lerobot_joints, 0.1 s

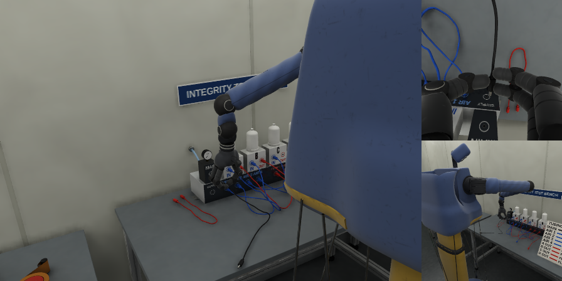R joints 83 26 -108 103 -69 -18 79, 708 -54 137, 12 0 -99, 5 100 1, 4, tips 0 -15 159, 15 11 159, -15 14 161. Torso joints 934. Base. Camera -361 719 799, 79 -52 -32, -57 -82 -6
{"j1.pos": 82.9, "j2.pos": 25.6, "j3.pos": -108.4, "j4.pos": 103.1, "j5.pos": -68.8, "j6.pos": -17.8, "j7.pos": 79.1, "grip.pos": 3, "thumb_x.pos": 0.0, "thumb_y.pos": -14.7, "thumb_z.pos": 158.7, "index_x.pos": 15.2, "index_y.pos": 10.6, "index_z.pos": 159.1, "middle_x.pos": -15.2, "middle_y.pos": 13.7, "middle_z.pos": 160.7, "t1.pos": 934.3, "forward.pos": 0.0, "left.pos": 0.0, "turn_left.pos": 0.0}

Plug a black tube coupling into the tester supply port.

{"j1.pos": 79.7, "j2.pos": 23.9, "j3.pos": -109.3, "j4.pos": 95.2, "j5.pos": -65.3, "j6.pos": -17.9, "j7.pos": 73.1, "grip.pos": 0, "thumb_x.pos": 0.0, "thumb_y.pos": 3.9, "thumb_z.pos": 146.2, "index_x.pos": 15.2, "index_y.pos": -2.6, "index_z.pos": 151.0, "middle_x.pos": -15.2, "middle_y.pos": -3.7, "middle_z.pos": 150.8, "t1.pos": 933.7, "forward.pos": 0.1, "left.pos": 0.0, "turn_left.pos": 0.0}
